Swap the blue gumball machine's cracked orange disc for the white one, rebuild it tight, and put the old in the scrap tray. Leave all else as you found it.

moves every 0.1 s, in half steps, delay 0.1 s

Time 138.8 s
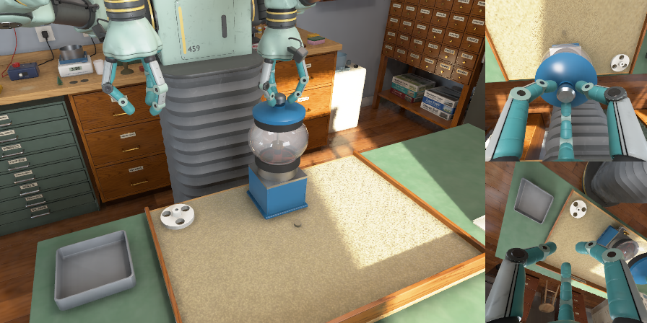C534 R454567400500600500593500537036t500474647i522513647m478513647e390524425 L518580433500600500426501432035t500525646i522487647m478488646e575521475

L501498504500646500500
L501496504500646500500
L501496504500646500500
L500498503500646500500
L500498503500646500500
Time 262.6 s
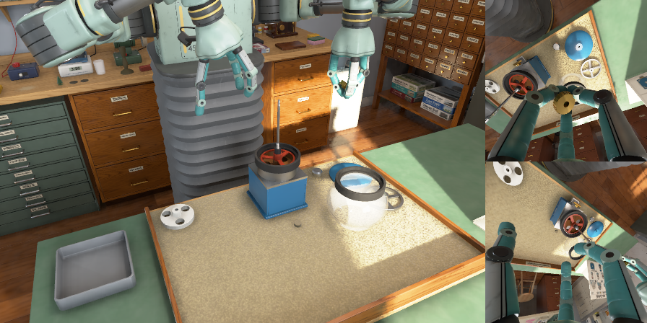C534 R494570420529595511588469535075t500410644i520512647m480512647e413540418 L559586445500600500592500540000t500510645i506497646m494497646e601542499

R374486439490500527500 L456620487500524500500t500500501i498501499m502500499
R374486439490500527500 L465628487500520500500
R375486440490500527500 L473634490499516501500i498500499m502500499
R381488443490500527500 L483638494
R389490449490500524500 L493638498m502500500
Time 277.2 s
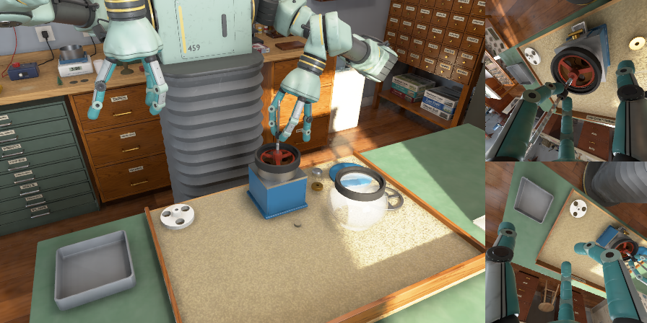C534 R454567400500600500593500537075t500410644i520512647m480512647e390524425 L521602434460588475575547547066t500591644i512495648m483492650e591580491

L494490497513500479500i494502498
L494494497516500476500i494502498m502501500
L494494497517500475500m502502499
L493494496516500473500
L493496496517500472500m503503499
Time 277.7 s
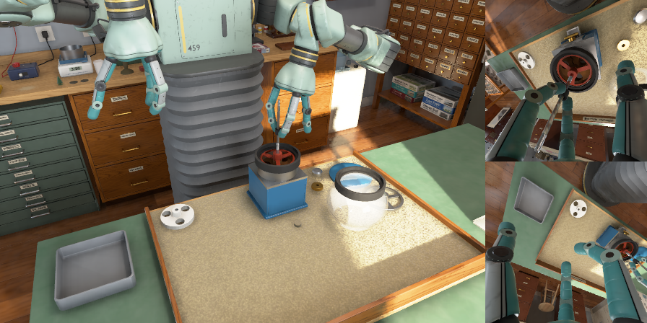C534 R454567400500600500593500537075t500410644i520512647m480512647e390524425 L520600434472595483580532550064t500591644i511497648m483493650e587571483

L493496496517500469500
L493496496517500469500
L492498497517500469500m503501500
L492498497519500471500m503501500
L494498497516500476500
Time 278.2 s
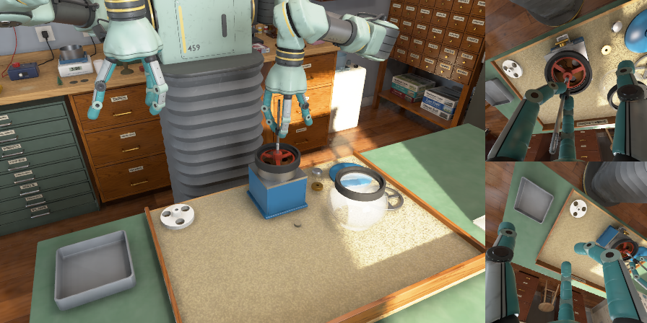C534 R454567400500600500593500537075t500410644i520512647m480512647e390524426 L519600433491599495584510553064t500591644i512498648m484496650e580560474

L496498499510500485500
L497498500503500494500
L499498501499500501500
L501498501496500504500
hold
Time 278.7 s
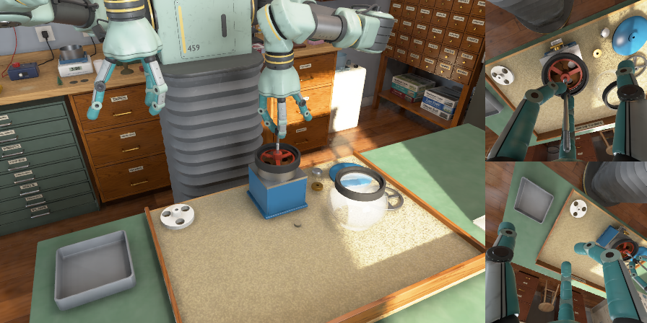C534 R454567400500600500593500537075t500410644i520512647m480512647e390524425 L519600433501600501585498553063t500591644i511498648m484497650e576555470

hold
hold
L501500501497500503500m503500499
L503500503494500508500m504502499
L504500504490500515500m504503499
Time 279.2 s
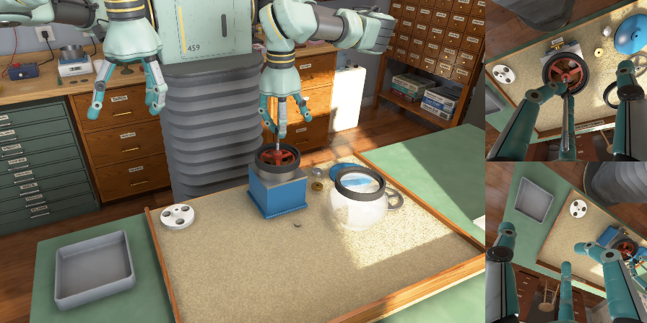C534 R454567400500600500593500537075t500410644i520512647m480512647e390524426 L519600433499600499585501553063t500591644i512498648m484497650e576556470

L507500504487500521500
L508502506485500525500m504501499
L510502507484500527500i494500498
L510504507485500525500
L508504506485500522500
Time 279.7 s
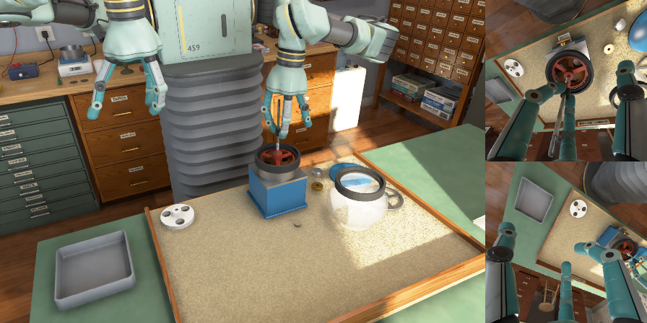C534 R454567400500600500593500537075t500410644i520512647m480512647e390524426 L519600433485598491584517552063t500591644i512497648m485499650e582563476

L506506506484500524500
L506510506483500528500
L506514506480500534500
L508516506477500536500
L510516507477498536500
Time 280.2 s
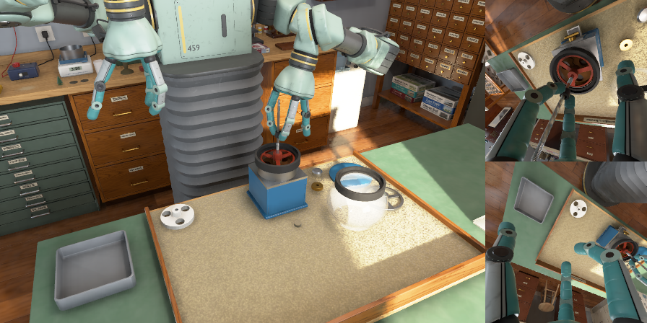C534 R454567399500600500593500537075t500410644i520512647m480512647e390524426 L520602433468593480579538549063t500591644i512497648m485499651e588573485

L507514507478498532500
L506512506488498520500
L501510504497500503500
L500508503506500492500
L500510500509500486500
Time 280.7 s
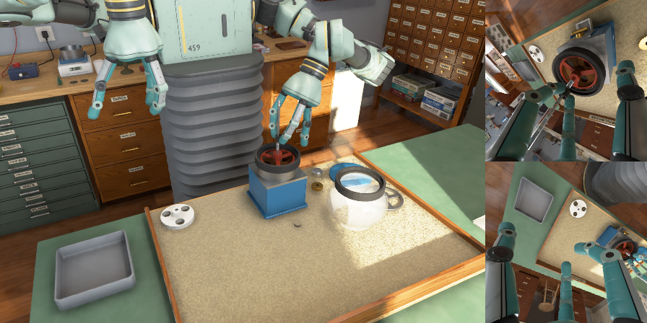C534 R454567400500600500593500537075t500410644i520512647m480512647e390524426 L521605434455584472572554545063t500591644i512496648m484498651e591585496

L500520500507500487500
L501532501
L501538504
L501538504
L500532503
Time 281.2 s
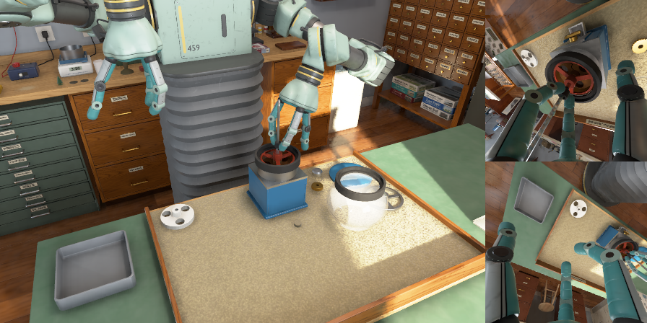C534 R454567400500600500593500537075t500410644i520512647m480512647e390524425 L520610434460588475575547547063t500591644i512496648m485498651e590584494

L501524501
L500516503
hold
hold
hold
